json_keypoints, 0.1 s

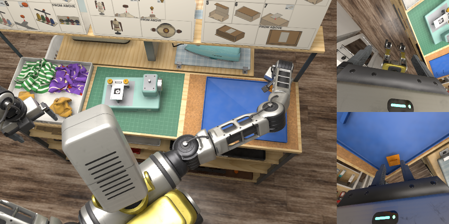R 117 -784 46, 6 -18 -98, 96 29 0, 40. L 386 118 422, 0 0 -100, 0 -100 0, 110. Base. Camera -152 -64 1236, 36 -20 -91, -60 -80 -7
{"right": {"points": [109.8, -762.4, 164.3, 88.1, -792.6, 46.4, 145.4, -775.4, 46.6]}, "left": {"points": [386.2, 118.4, 541.9, 386.4, 53.3, 421.9, 386.2, 183.3, 421.9]}, "base": [0.0, 0.0, 0.000]}

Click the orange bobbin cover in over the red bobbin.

{"right": {"points": [110.6, -762.8, 161.3, 89.1, -793.1, 43.4, 146.3, -775.6, 43.6]}, "base": [-0.2, 0.0, 0.000]}
